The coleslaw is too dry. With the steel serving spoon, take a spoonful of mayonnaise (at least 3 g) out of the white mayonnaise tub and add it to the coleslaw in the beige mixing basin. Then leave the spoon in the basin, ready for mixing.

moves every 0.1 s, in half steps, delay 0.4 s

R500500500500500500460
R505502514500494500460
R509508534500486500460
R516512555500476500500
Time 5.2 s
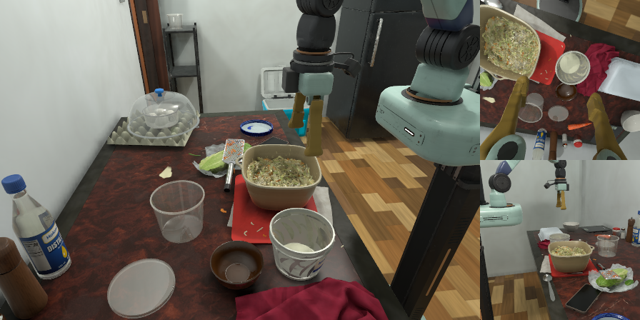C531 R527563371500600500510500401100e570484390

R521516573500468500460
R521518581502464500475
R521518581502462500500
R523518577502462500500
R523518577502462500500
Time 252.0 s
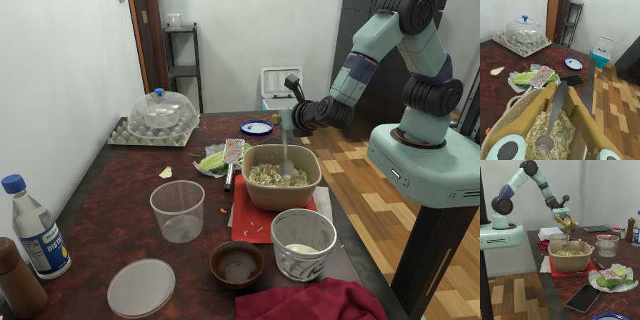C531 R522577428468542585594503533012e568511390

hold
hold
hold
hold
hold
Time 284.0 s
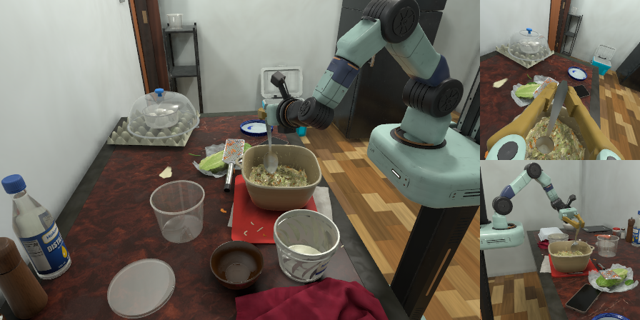C531 R513574434465534587593506535012e563514392

hold
hold
hold
hold
hold
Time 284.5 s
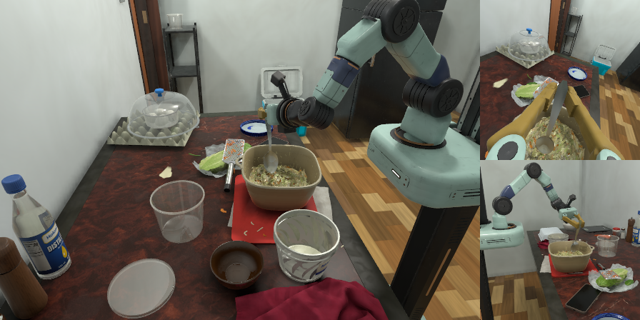C531 R513574434465535587593506535012e564514392

hold
hold
hold
hold
hold
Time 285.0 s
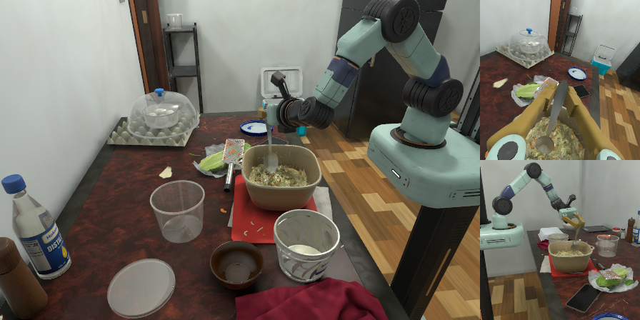C531 R513574434465535587593506535012e564514392

hold
hold
hold
hold
hold
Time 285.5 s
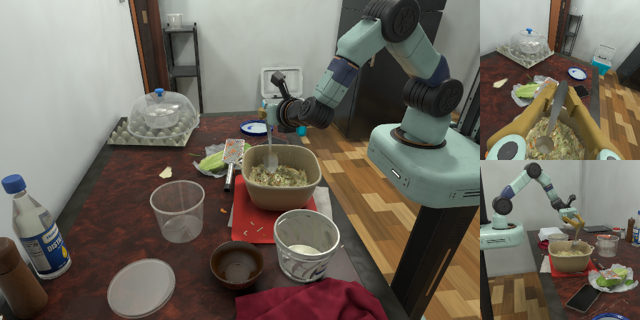C531 R513574434465535587593506535012e564514392

hold
hold
hold
hold
hold
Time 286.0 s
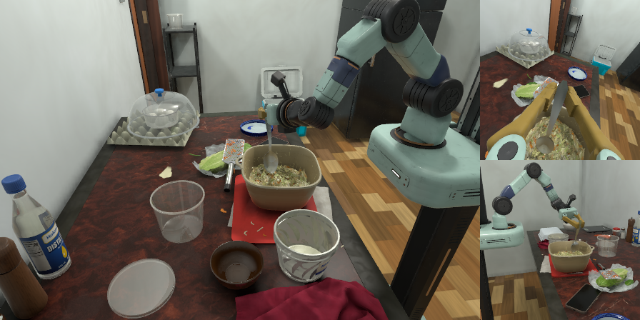C531 R513574434465535587593506535012e564514392

hold
hold
hold
hold
hold
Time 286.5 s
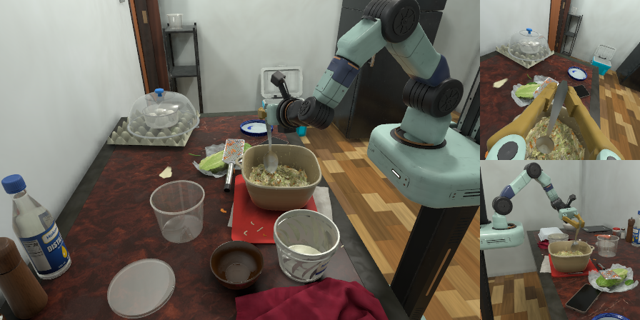C531 R513574434465535587593506535012e564514392

hold
hold
hold
hold
hold
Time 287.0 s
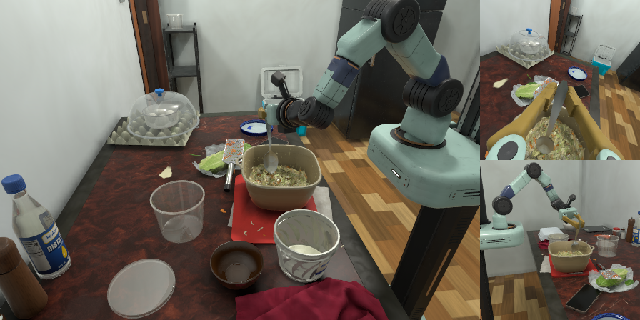C531 R513574434465535587593506535012e564514392

hold
hold
hold
hold
hold
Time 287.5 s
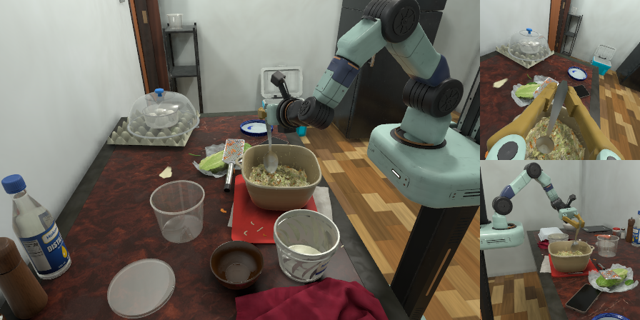C531 R513574434465535587593506535012e564514392

hold
hold
hold
hold
hold
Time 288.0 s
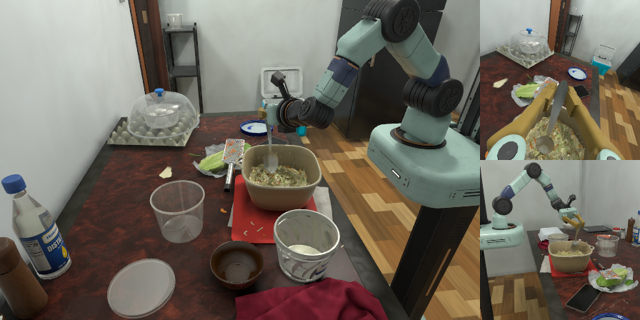C531 R513574434465535587593506535012e564514392

hold
hold
R500484494496492498500
R497466486490484496500
R499452474486476495500
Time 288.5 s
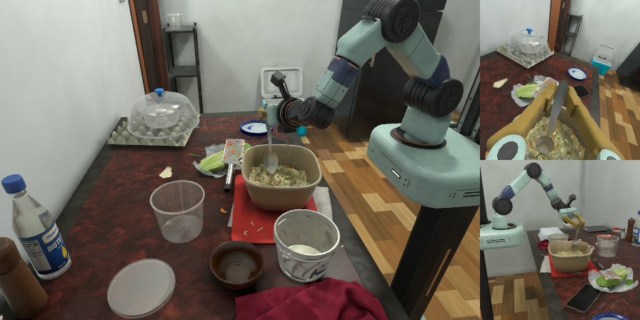C531 R513574434465535587593506535012e564514392

R498450458486470495500
R497462432488468496500
R497478410492466498500
R496490396496466498500
R498496392498468498500
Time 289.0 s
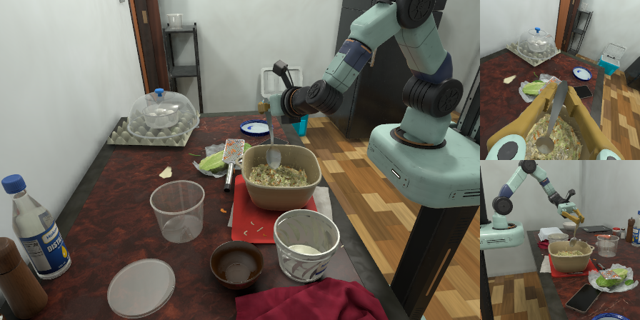C531 R513567430455542578588506547012e575504395

R500498390498470498500
R500502390498470498500
R500506390498470498500
R500510390498470498500
R496522392498468496500
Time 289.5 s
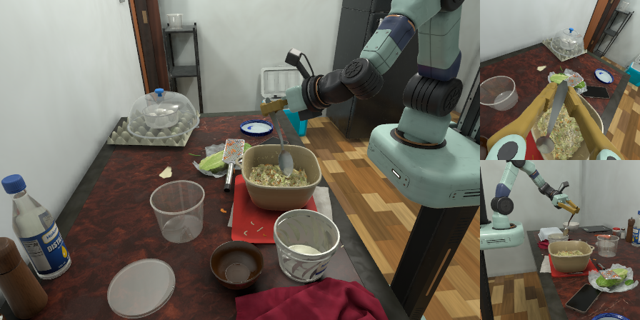C531 R512562407436547561572508569012e583502392

R490538400496464494500
R479564427494464492500
R472586455494466490500
R469600475494470488500
R471602485491472486500
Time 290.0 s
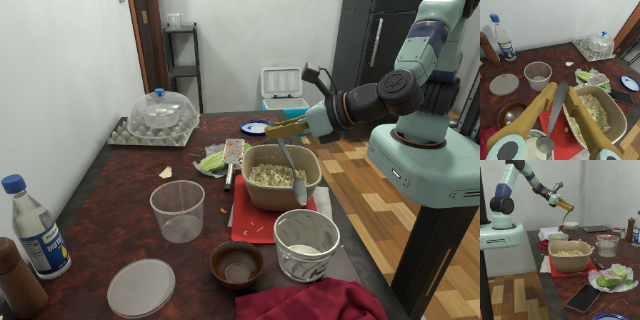C531 R512564378423549542552507585012e583504384

R478586493493478486500
R486564495496484490500
R494534498498490494500
R500512500
hold
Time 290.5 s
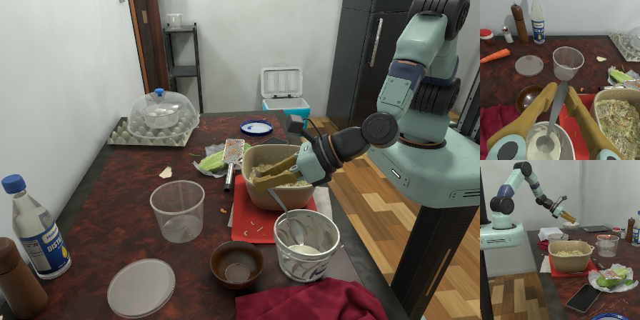C531 R505586366419557517526509596012e574512378

hold
hold
hold
hold
hold
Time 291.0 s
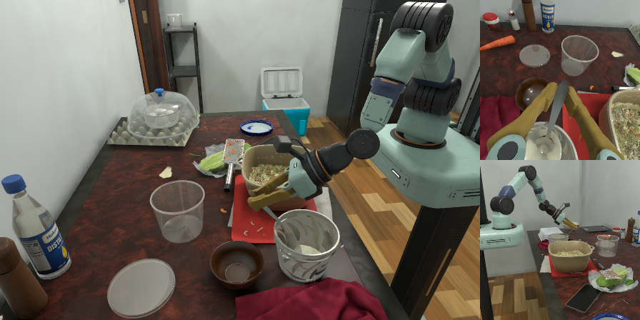C531 R503594365421561509519510598012e570515378

hold
hold
hold
hold
hold
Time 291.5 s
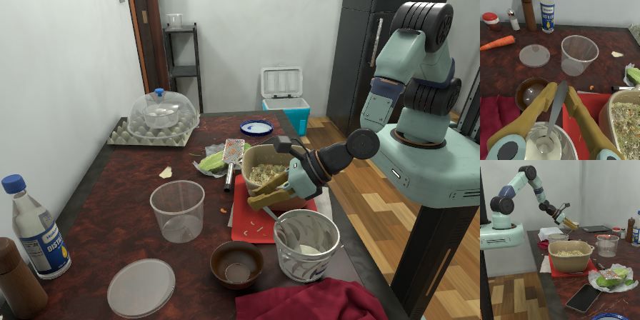C531 R503594365421561509519510598012e570515378

R502496488508492506500
R505490478518482511500
R509490472525478513500
R511492470525478513500
R511494472525478513500
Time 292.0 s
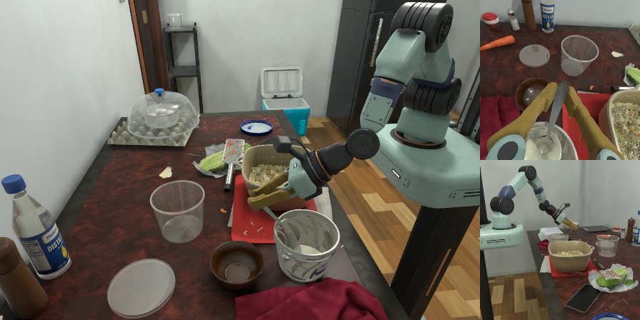C531 R503594365421561509519509598012e570515378

R513496473522478511500
R517500473522478511500
R517504475522480511500
R510516488514488507500
R502526500
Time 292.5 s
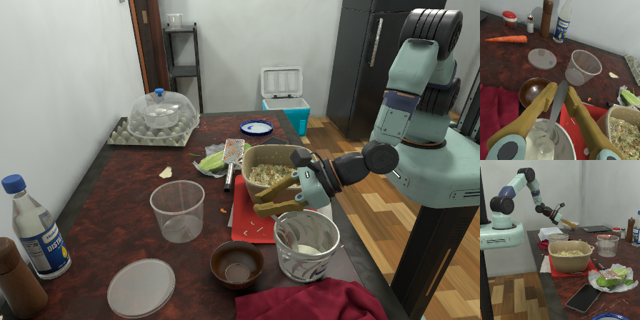C531 R505592358413550506501490599012e572518373

R498526508502504490500
R498520512501508480500
R502518512501510476500
R504518510499512478500
R508516504497512478500
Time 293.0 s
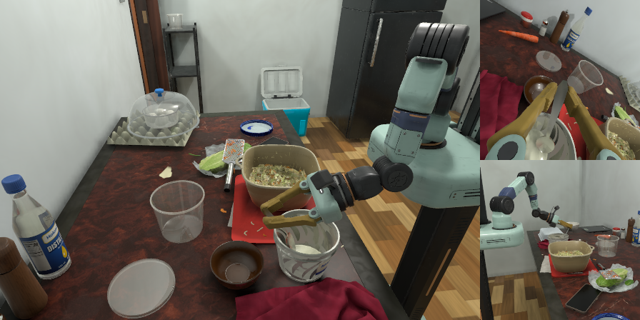C531 R508595354410543501489475596012e573523368

R510516500493512480500
R510512496491514484500
R510504492492512490500
R504484490496504498500
R494464490502494508500
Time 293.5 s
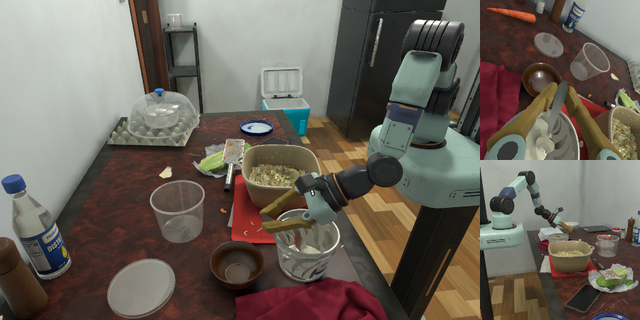C531 R509600356420559509493477597012e572521370

R492466490505488516500
R494480488507486520500
R496488488507486520500
R498494492505490514500
hold
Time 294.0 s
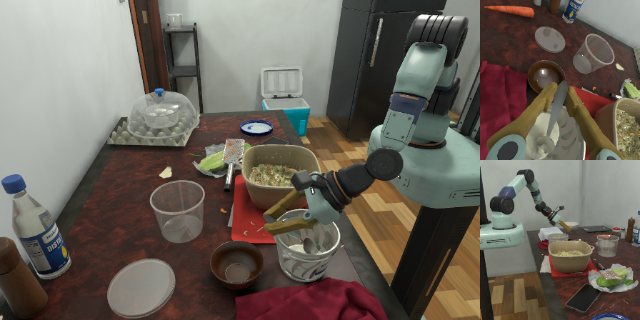C531 R510598354424564510497481598009e573519370

hold
hold
hold
hold
hold
